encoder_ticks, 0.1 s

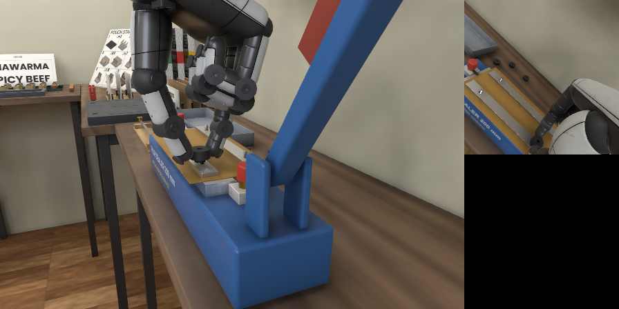R joints 32 -10 106 9 68 -71, 516 -165 104, 0 -1 -100, 98 18 0, 6, tips 21 48 176, 22 86 179, 9 64 89, -14 61 80, -31 60 72. Torso joints 203. Base. Camera 411 -507 205, 37 88 -31, 92 -39 0
2415,1930,3256,2155,2824,1239,6,21,48,176,22,86,179,9,64,89,-14,61,80,-31,60,72,203,0,0,2048

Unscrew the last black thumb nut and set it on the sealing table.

2449,1997,3190,2180,2976,972,0,22,54,174,24,74,175,9,64,89,-15,61,80,-30,59,73,203,0,0,2048
